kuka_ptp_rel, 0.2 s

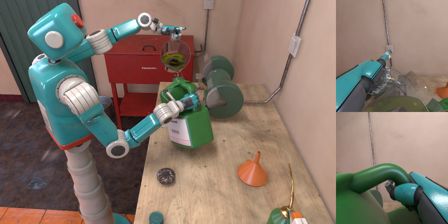R joints 14 8 25 111 31 -31 35, 428 -272 1157, 91 36 -21, 41 -76 50, 0, tips 24 43 67, 13 23 47, 3 22 47, -6 19 44, -14 19 43. L joints 107 -8 -75 20 117 -46 20, 490 -110 1306, -3 -79 -61, -95 21 -23, 0, tips 42 -63 52, 14 -25 42, 3 -25 40, -8 -25 38, -19 -29 37. Torso joints 494. Camera -166 -793 1657, 52 61 -60, 75 -66 -1

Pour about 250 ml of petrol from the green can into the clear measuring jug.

R: SET_middle({middle_x 1.2, middle_y 0.0, middle_z 0.0})
